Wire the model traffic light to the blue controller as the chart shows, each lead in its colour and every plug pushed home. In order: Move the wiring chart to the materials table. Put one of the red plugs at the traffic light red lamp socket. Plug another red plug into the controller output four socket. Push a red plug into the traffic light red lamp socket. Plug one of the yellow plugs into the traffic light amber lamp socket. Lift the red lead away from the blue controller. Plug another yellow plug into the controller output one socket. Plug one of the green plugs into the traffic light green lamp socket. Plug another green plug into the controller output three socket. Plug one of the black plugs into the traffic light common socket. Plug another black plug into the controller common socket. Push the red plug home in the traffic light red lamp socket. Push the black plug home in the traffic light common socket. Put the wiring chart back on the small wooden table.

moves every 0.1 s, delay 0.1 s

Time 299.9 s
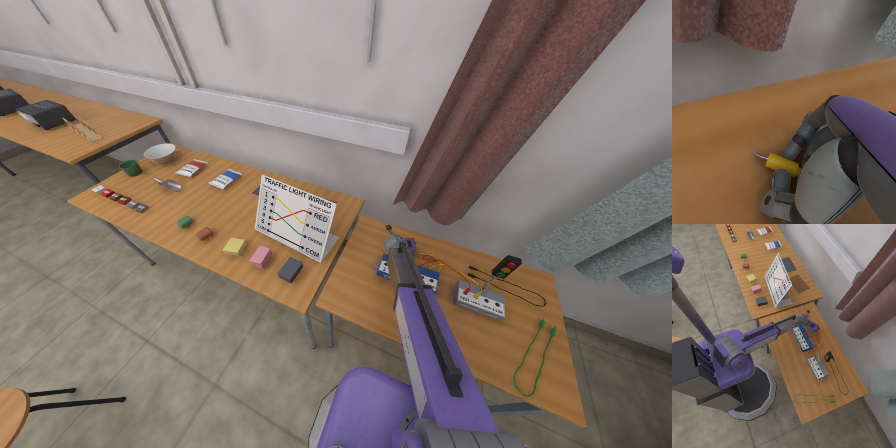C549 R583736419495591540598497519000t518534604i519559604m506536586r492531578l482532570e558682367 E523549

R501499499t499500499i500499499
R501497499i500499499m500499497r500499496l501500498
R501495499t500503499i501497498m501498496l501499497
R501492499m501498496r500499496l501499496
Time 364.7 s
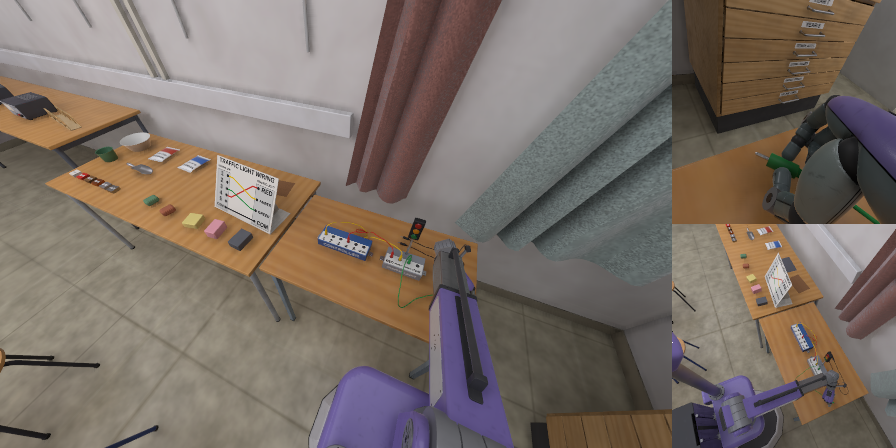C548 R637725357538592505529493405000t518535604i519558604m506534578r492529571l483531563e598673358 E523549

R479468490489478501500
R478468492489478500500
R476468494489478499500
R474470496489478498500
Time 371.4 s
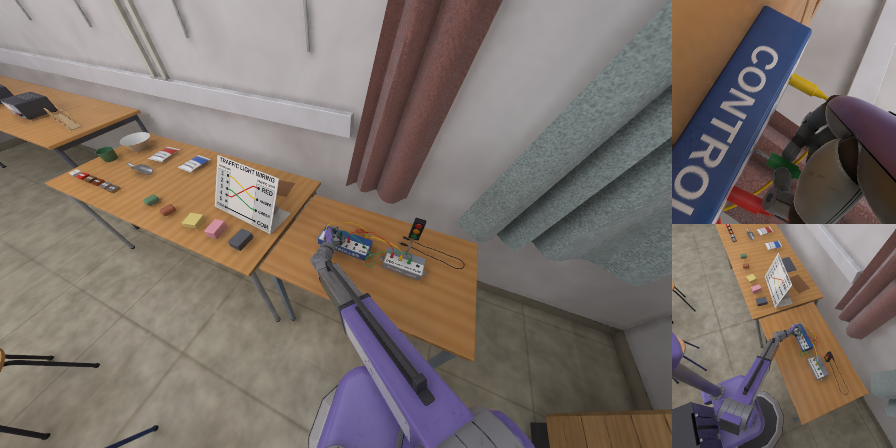C548 R508713422580528554444499583000t518535604i519558604m506534577r492530570l483531562e494684352 E523549

R501501500
hold
R501501499
hold
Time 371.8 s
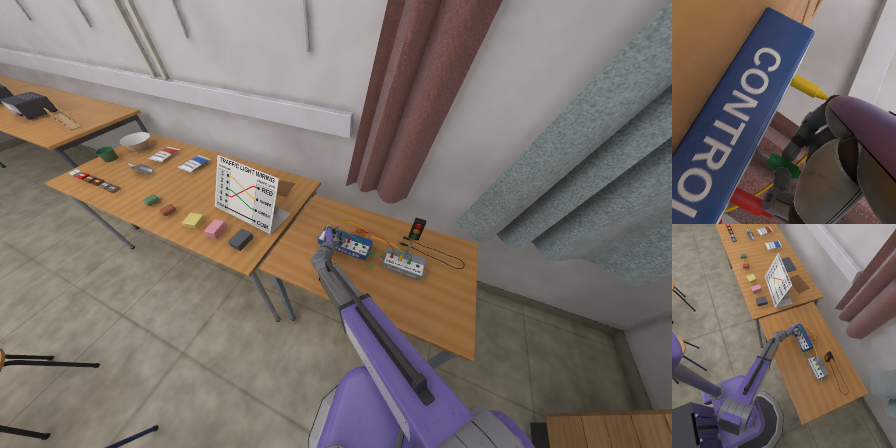C548 R508713422580528554444499583000t518535604i519558604m506534577r492530570l483531562e494685352 E523549

R500500499
R500500500
R501501500
R501501499
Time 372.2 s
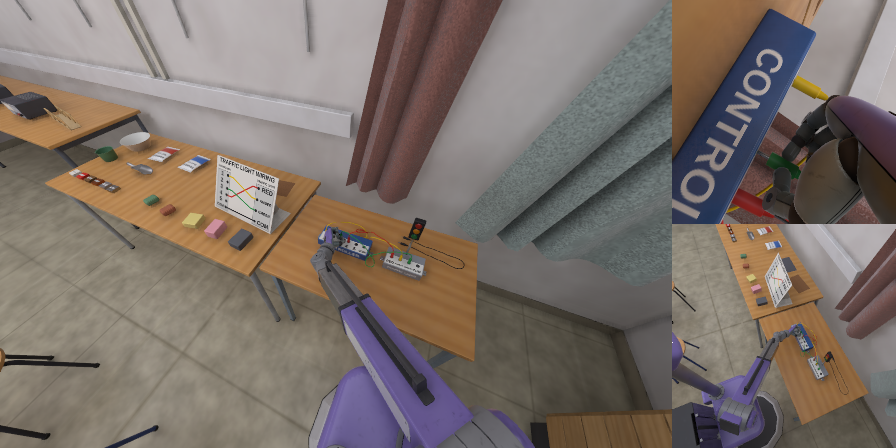C548 R508714422580528554444499583000t518535604i519558604m506534577r492530570l483531562e494685352 E523549

R501501499
hold
hold
R501500500
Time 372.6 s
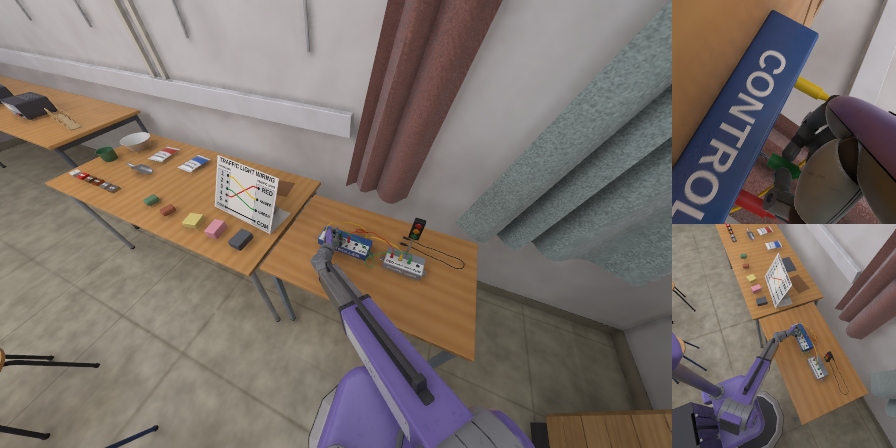C548 R508714422580528554444499583000t518535604i519558604m506534577r492530570l483531562e494686352 E523549

hold
hold
R500500499
hold
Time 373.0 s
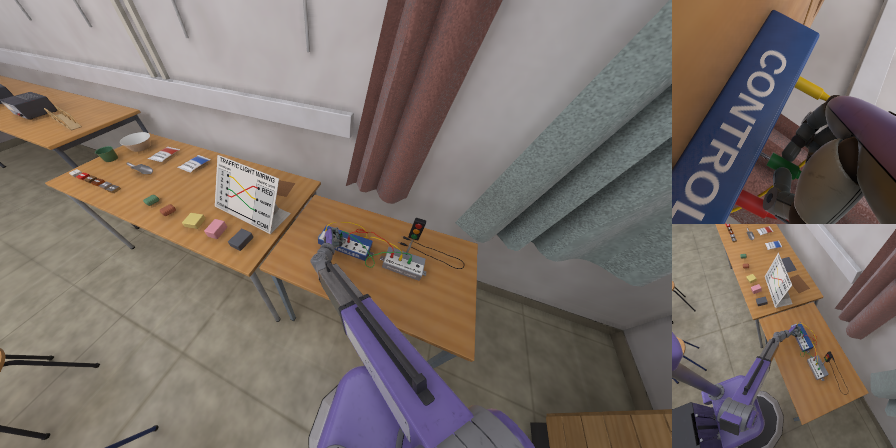C548 R508715422580528554444499583000t518535604i519558604m506534577r492530570l483531562e494686352 E523549

hold
R501499500t500502498
hold
hold
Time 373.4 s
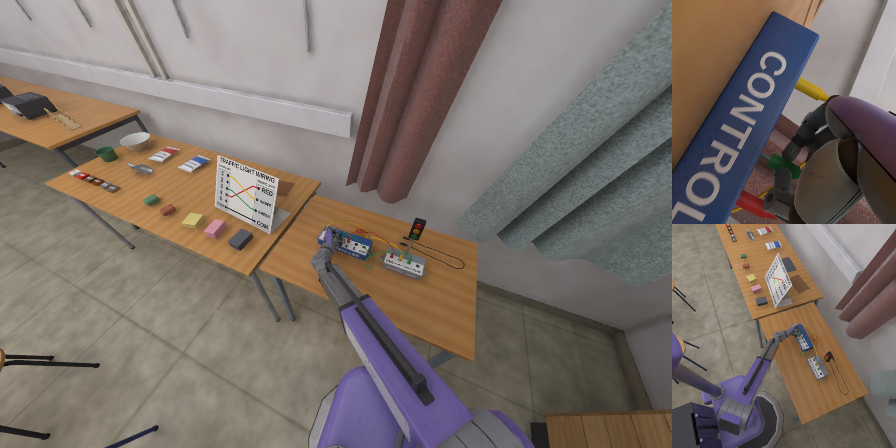C548 R508715422580528554444499583000t518535603i519558604m506534577r492530570l483531562e494686352 E523549

hold
hold
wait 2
R501501499t500501499l500500501
R501502499
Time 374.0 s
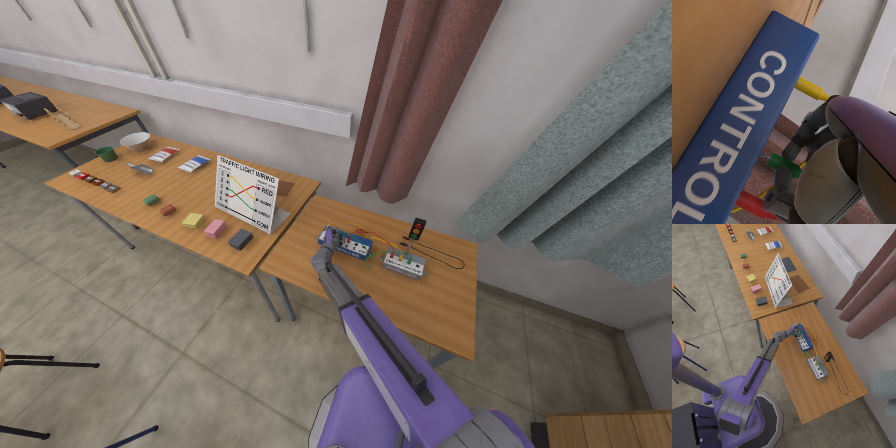C548 R508715422580528554444499583000t518536603i519558604m506534577r492530570l483531562e494686352 E523549

Ri501497499
R501502500t500502499i501496499
R501503500t500502498i501496498m500499498r500500497l501500500
R501503500t500503498i500495498m500499497r500500496l501500498
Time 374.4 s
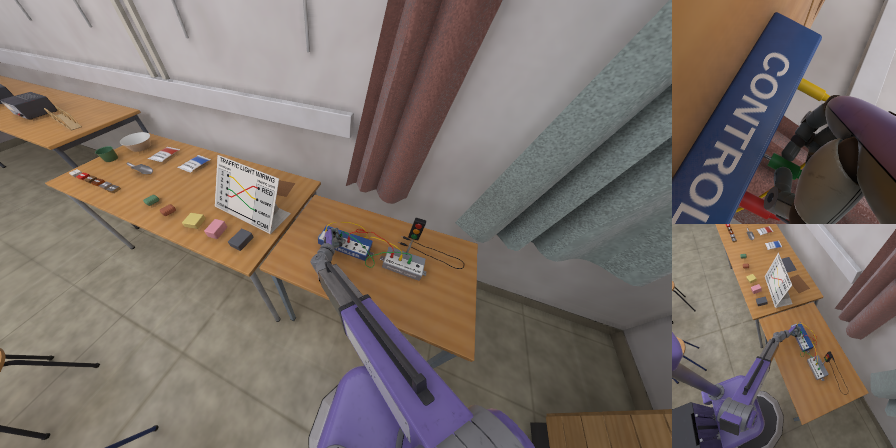C548 R508715422580528554444499583000t517536604i519558604m506534577r492530570l483531562e494686352 E523549

R501503499i501495497m500499496r500499496l501500497
Rt501504497i501494497m500499496r500499496l501500497
Rm500500496r499500496
R501501500l500500498
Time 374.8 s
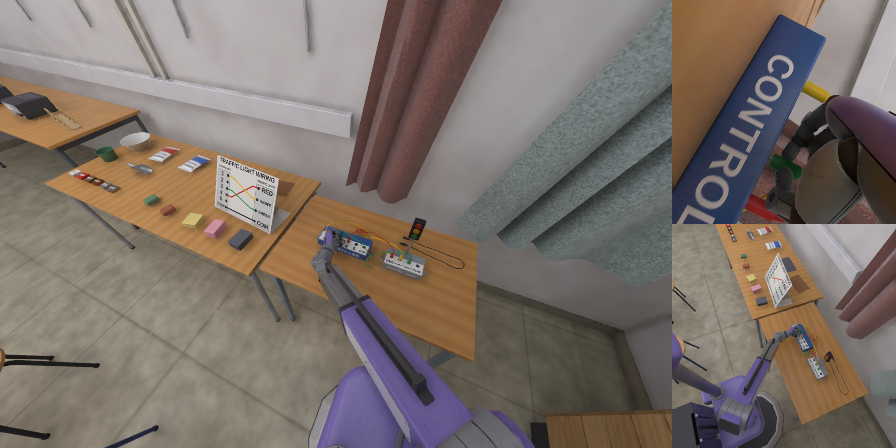C548 R508716422580528554444499583000t517537603i519558604m507533573r492529566l483531559e494687352 E523549

Rr499500497
hold
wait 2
Rt501502498i501496498m500500499
R501500500t500501500i500499500m500500499r500501500
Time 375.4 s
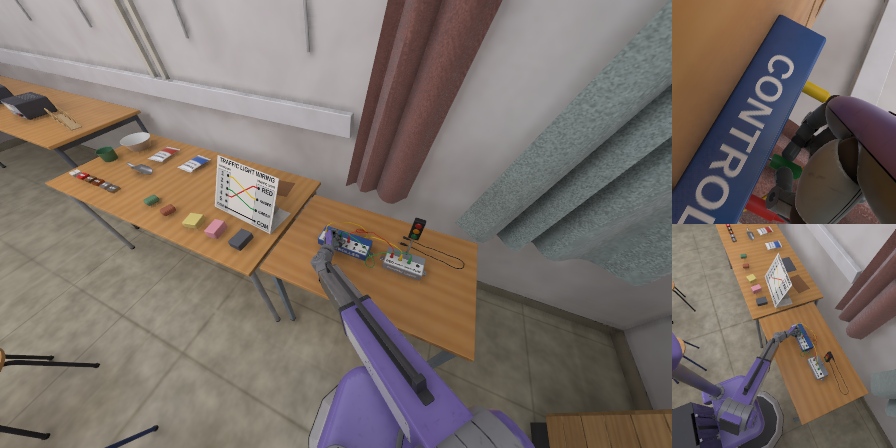C548 R508716422580528554444499583000t517537604i519558604m507533571r492529564l483531557e494687352 E523549

Rt500499500i500501500m500500501r500500501
R501499500m500500501r500499500
R502497501t500498500i500501500r500500499
R503494501i500501500r500500499
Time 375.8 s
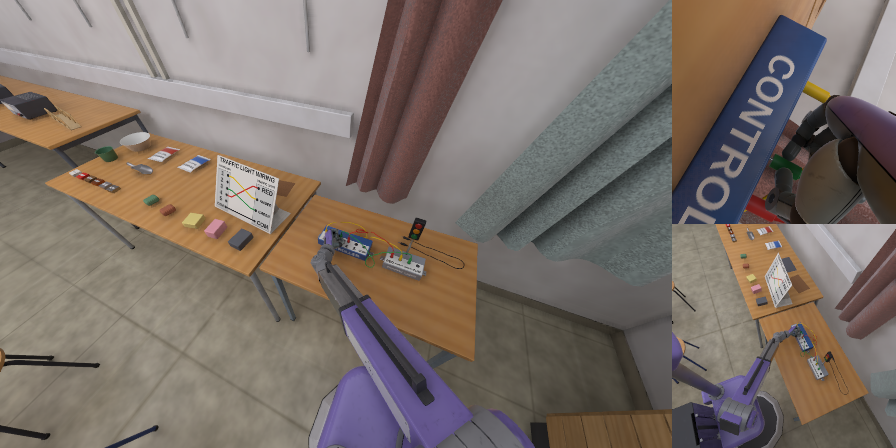C548 R508716422580528554444499583000t516536604i519560604m507533571r492528565l483531557e494687352 E523549

R504493501t500495501i499504500
R504494501t500492502i499507501m500501503r500500503l500500505
Rt501494501m500501510r499501509
R501498500t501498499i500503500m500501507l500501510
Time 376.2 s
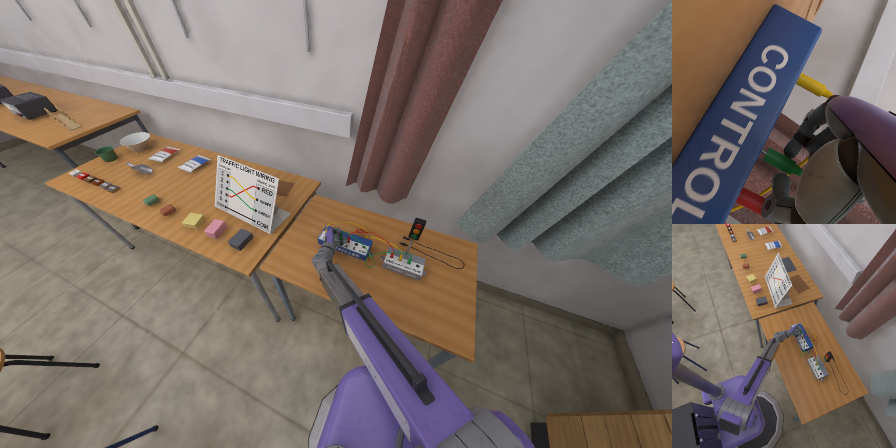C548 R509714423580528554444499583004t516529605i518565605m507533573r492529566l482531559e495686353 E523549

Rm500500508l500500505
Ri500499500m500501506r500501503l500500503
Rt500501500r500501503l500501502
Rt500504500i500497500m500503505r500502504l500502506
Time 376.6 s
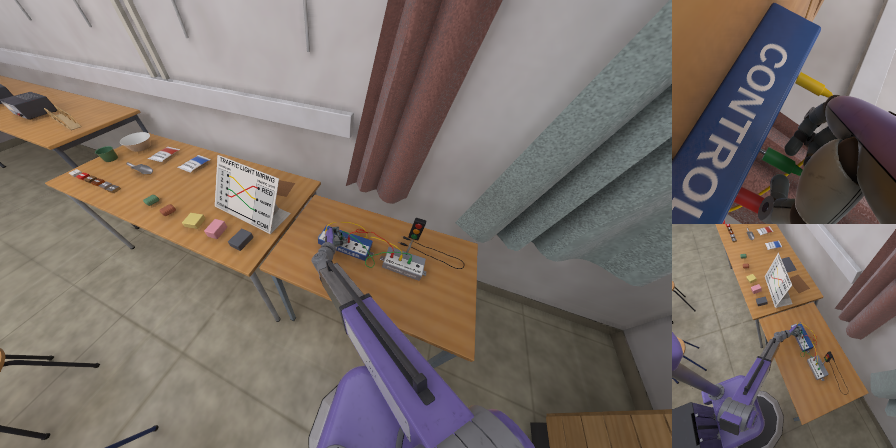C548 R509714423580528554444499583006t517529604i518566605m507534583r491530574l482531565e495685353 E523549

Rt500505500i500495499
hold
Ri501495499l500500502
Ri501495499
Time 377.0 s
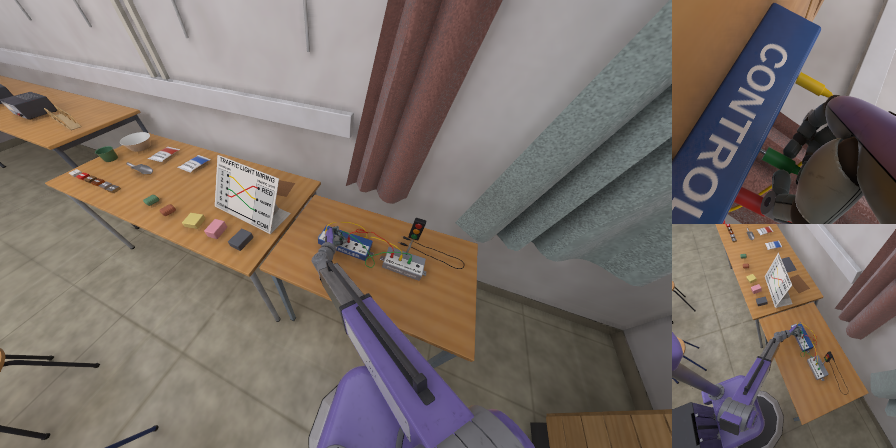C548 R509714423580528554444499583001t517533604i518562604m507536586r491532578l482533570e495685353 E523549

Rt500502500
Rt500501500i500499500
Rt501503498i501496498m500499499r500499498l501500499
Rt501509495i502490494m500498496r500499496l501499496
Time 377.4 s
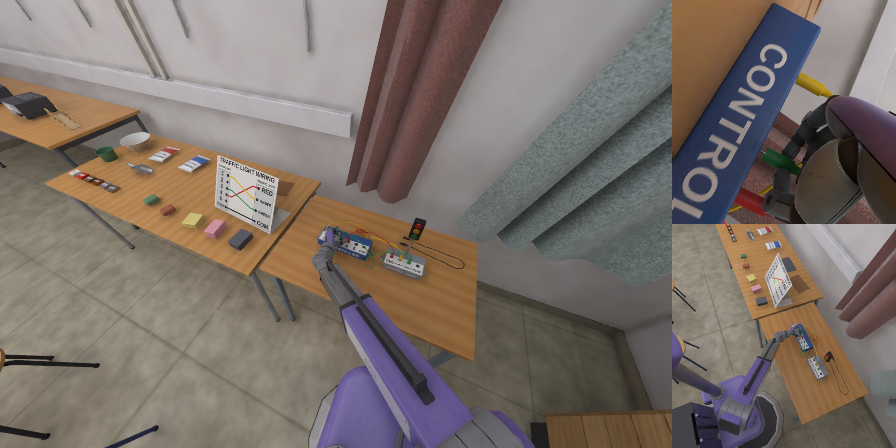C548 R509714423580528554444499583000t517534604i519560604m507537586r491532578l482532570e495685353 E523549

Rt502513492i503487491l502499496
Rm500498496r500499496l502499496
Rt501514493i503486491m500498496r500499496l502500496
Rm500498496r500499496l501499496
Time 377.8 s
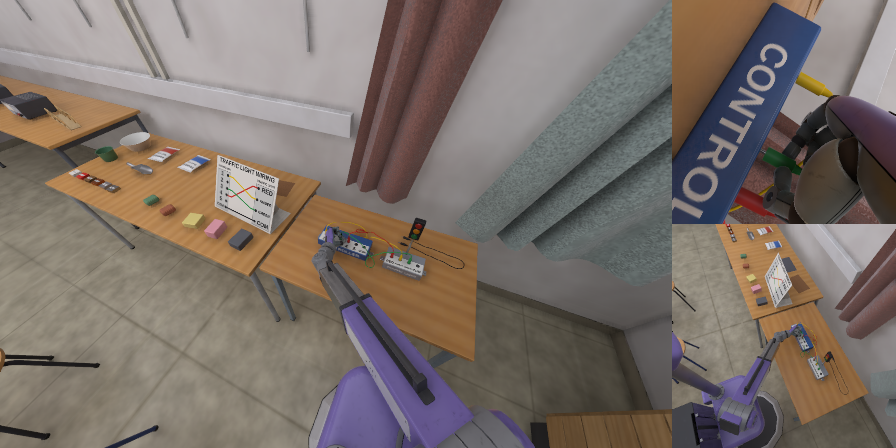C548 R509714423580528554444499583000t518536603i519558603m507534582r491531575l483531566e495685353 E523549

Rt501513493m500499496r500499496l501499496
Rm500499496r500499496l500499496
Rm500499496r500499496
Rm500499496r500499496l500500498
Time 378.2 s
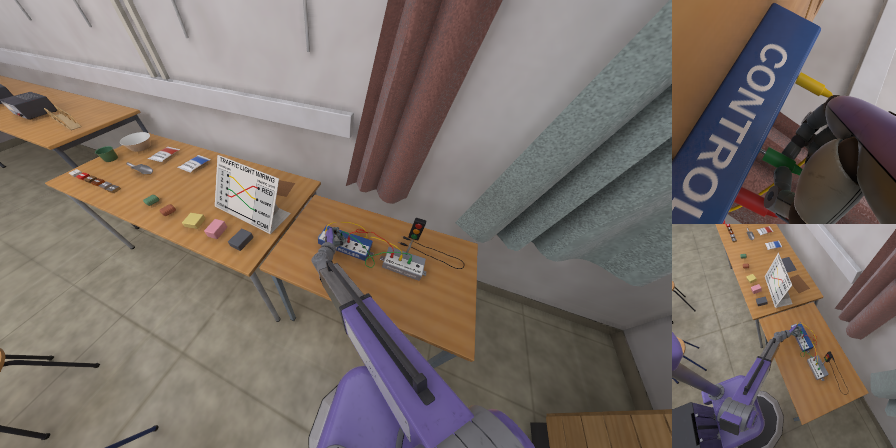C548 R509714423580528554444499583000t518537603i519558604m507533577r492529570l484530560e495685353 E523549

Rm500499496r500499496l501501498
R501498500
Rm500500497r500500496l500501499
hold
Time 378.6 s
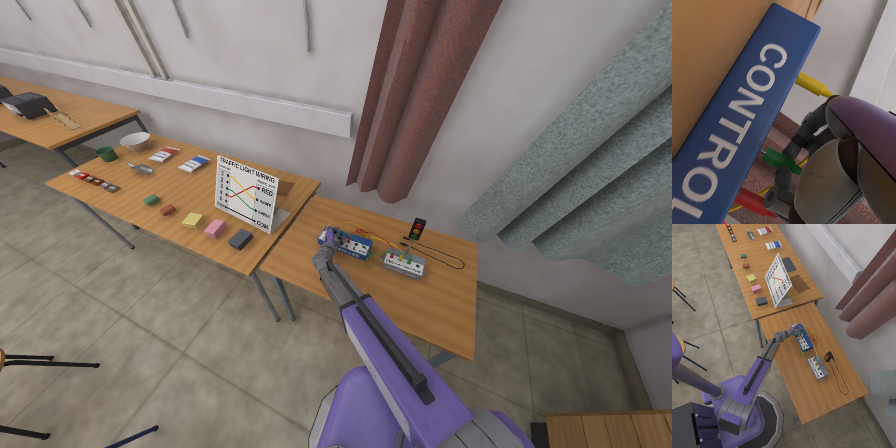C548 R509714423580528554444499583000t518537603i519558604m507532573r492528567l484531558e495685353 E523549

hold
R501499499m500501498r500500497
hold
R501500499
hold
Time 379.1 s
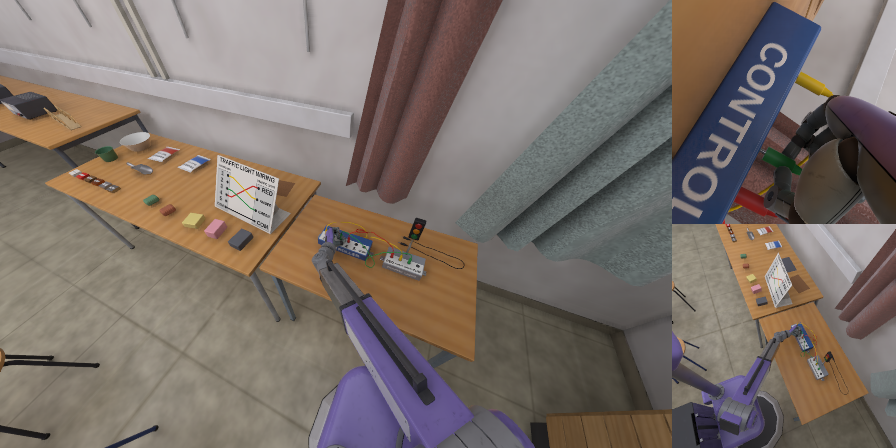C548 R509714423580528554444499583000t518537603i519558604m507533570r492528565l483531557e495685353 E523549

R500501500
R500502500
hold
R501502499
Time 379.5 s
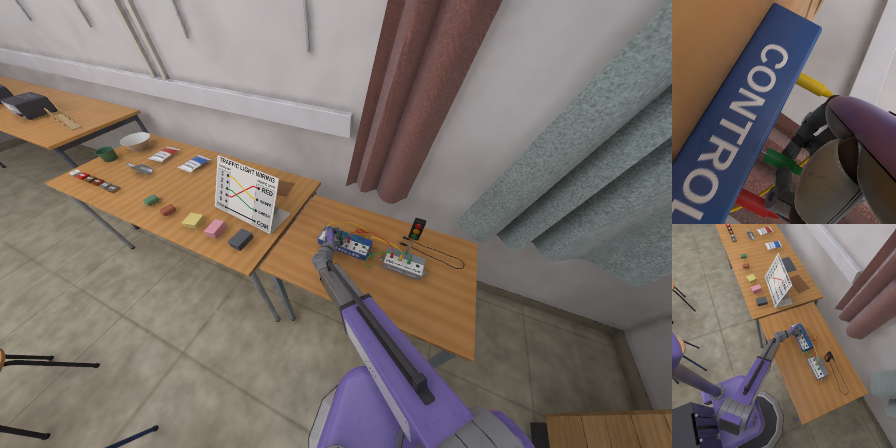C548 R509714423580528554445499583000t517537603i519558604m507533570r492528564l483531557e495686353 E523549

R501503499
hold
R501504500
hold
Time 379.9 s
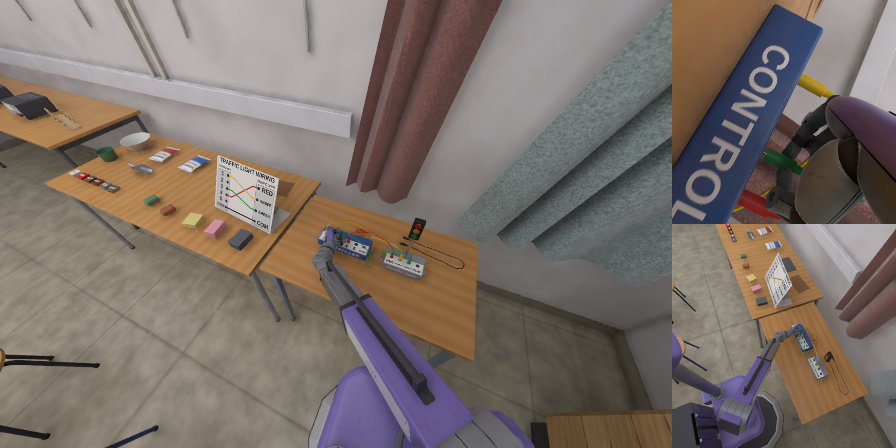C548 R509715423580528554445498583000t517537603i519558604m507533570r492528564l483531557e495686353 E523549

R501504500
R501504500
R501504500
R501504500
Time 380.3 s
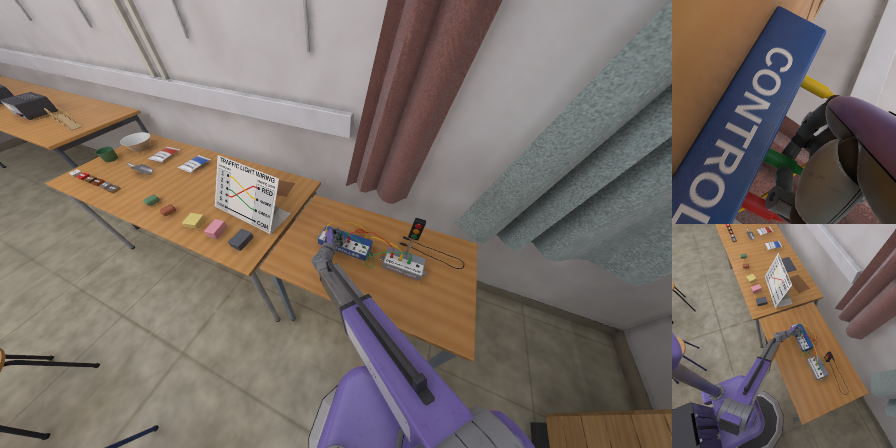C548 R509716423580528554445498583000t517537603i519558604m507533570r492528564l483531557e495687354 E523549

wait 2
R502501500
R502500500
R501499500
R501497500
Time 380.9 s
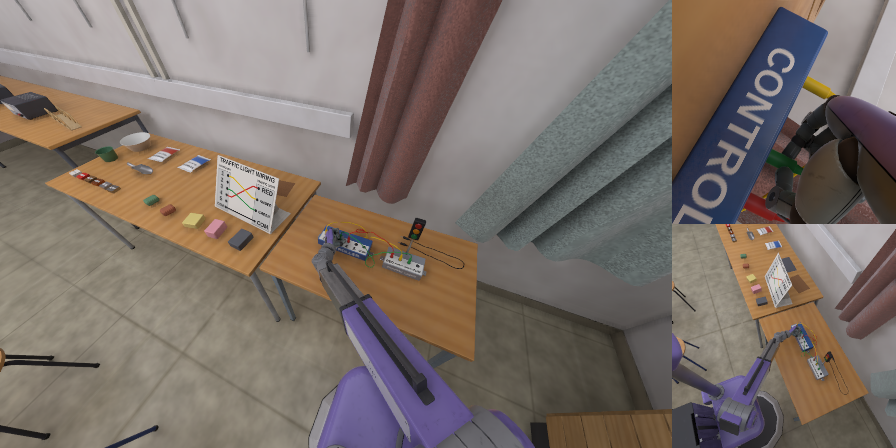C548 R509716423580528554444498583000t517537603i519558604m507533570r492528564l483531557e495687354 E523549

R501496500
R501496499
R501496499
hold
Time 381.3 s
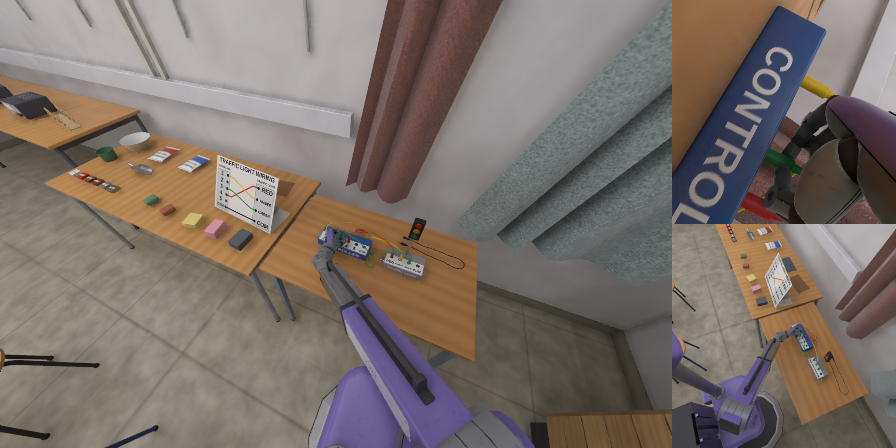C548 R509715423580528554444499583000t518537604i519558604m507533570r492528564l483531557e495686353 E523549

hold
hold
hold
Rt500507497i501493496r500500499l501500500
Rt499500500i500501500r500500501l501500500
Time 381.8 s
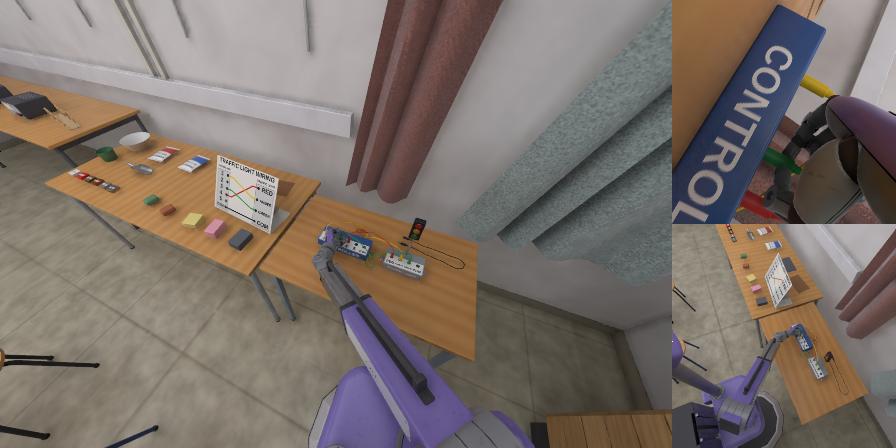C548 R509715423580527554444499583000t518536604i519558604m507533570r492528564l483531557e495686353 E523549

Rt500499500r499500500l500500501
Rr500500499l500500501
Rt500499500i500500499r500500499
Rt500498500i500501500
Rt499495501i499504501m500500501r500500501
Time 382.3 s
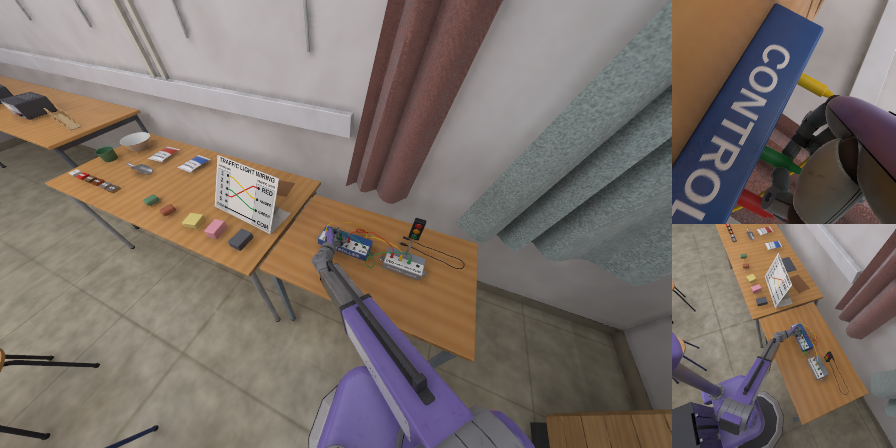C548 R509715423580527554444499583000t519535604i519560604m507533570r492528565l483531557e495686353 E523549

Rt499492500i499507501m500502505r500501506l500500502
Rt499494501m500501510l500500509
Rt499498499i499503500m499502512l500500506
Rm499501507r499502508l500501509
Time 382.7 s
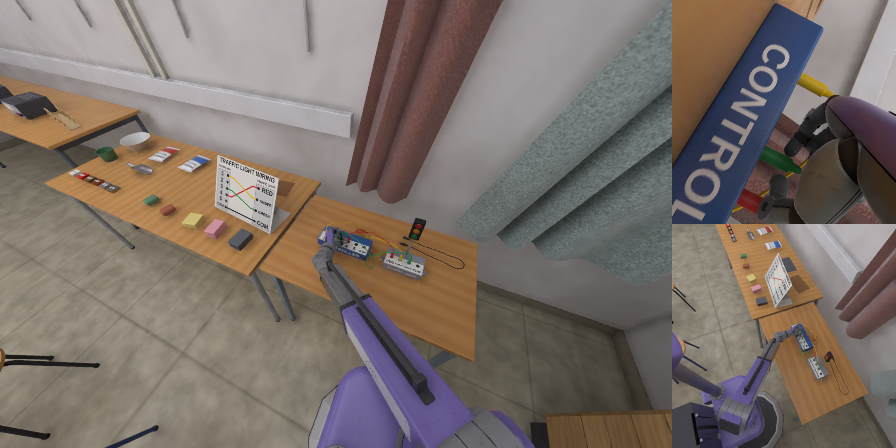C548 R509715423580528554444499583007t518528605i518566605m507534575r492529569l483531559e495686353 E523549

Rt500502499i500499500m499502504r499501503l500500505
R499499498m500501503r499501503l500500505
R497498496m500501503r500501503l500501502
R494497493m500501503l500501502
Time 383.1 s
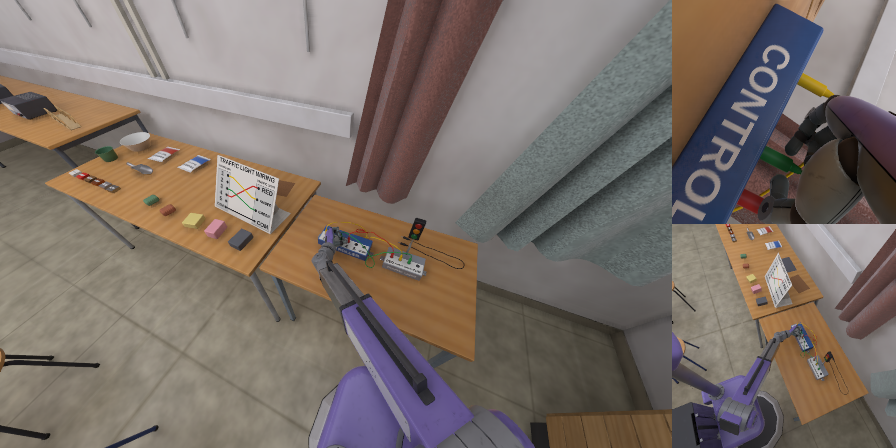C548 R509715423580528554444499583007t518529604i518567605m506535583r491530575l482531567e495686353 E523549

R492497489m500501503l500501502
R491495485l500501502
R491492481
R491487478
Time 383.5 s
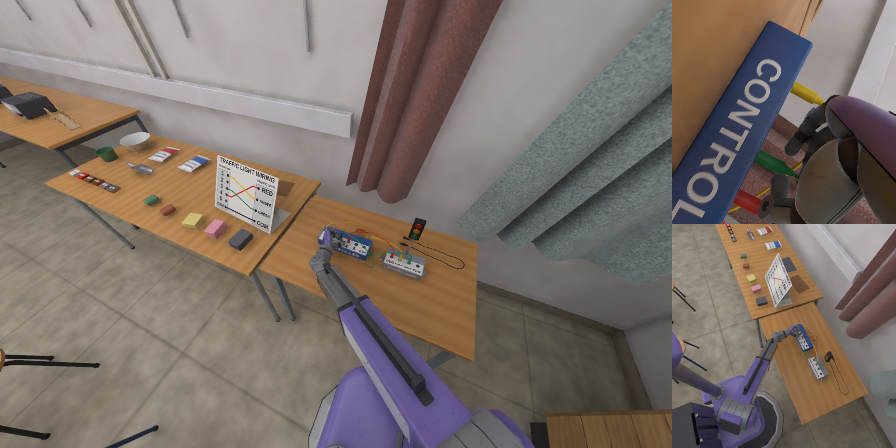C548 R506714419580528554444499583007t518529604i518566605m506536586r492531578l482532569e493685350 E523549

R490482477
R493483481l500500501
R497489489
hold
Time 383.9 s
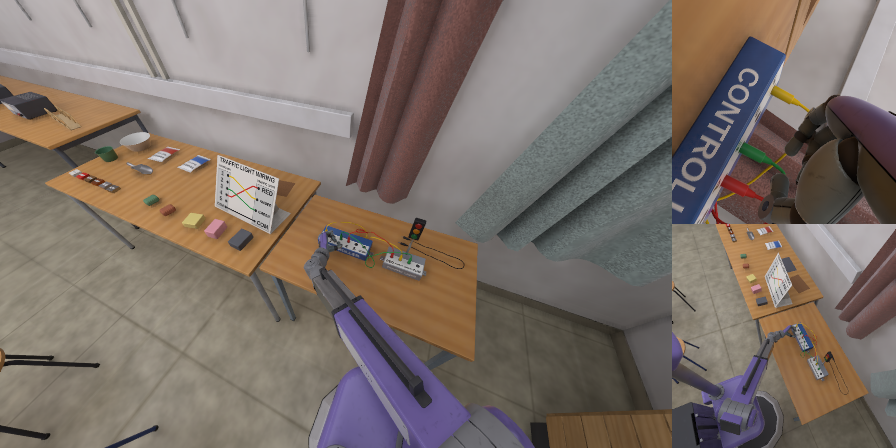C548 R502708411580528554444499583007t518529604i518566605m506536586r492531579l482532570e490680342 E523549

hold
hold
R504490495499502502500t500501500i500499500
R508480489499504505500t500504499i501495498m500500499r500499498l501500499
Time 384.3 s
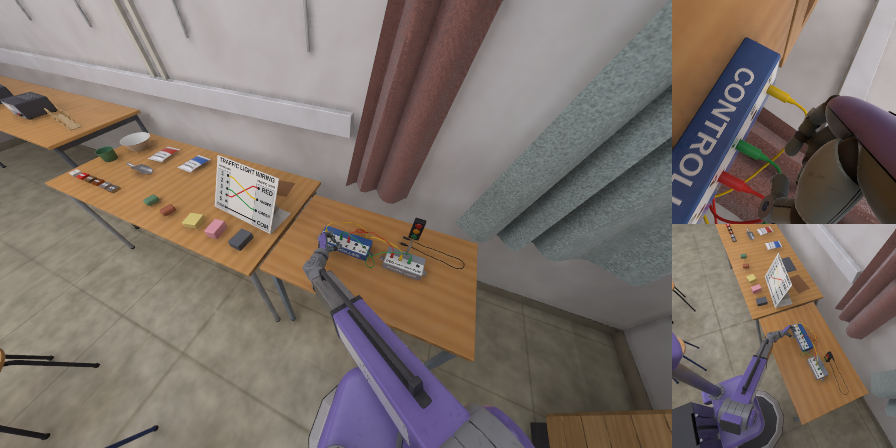C548 R502707410580528554445499583007t518529604i518566605m506536586r492531579l482532571e490679341 E523549

R514468481498507509500t500501500i500499500m500500501r500500499l501500500
R518460475497509511500t500504498i501496498m500499498r500499497l501500499
R519455475496510514500t500499501i500501501m500500501r499500500l500500501
R518454479496511515500
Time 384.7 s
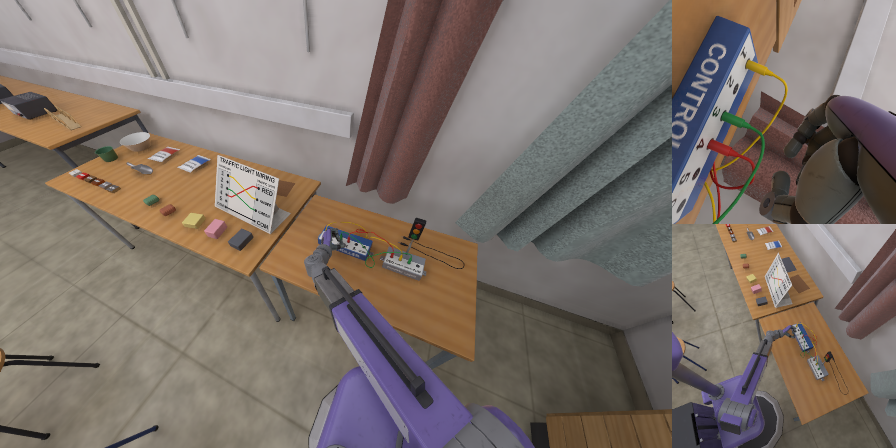C548 R507695403580539545453495588002t518532603i518563604m506536586r492531577l482532570e493667337 E523549

R518454487497511516500r500500501
R519454495498510516500
R523453501499510515500
R528451504499510515500r500500499
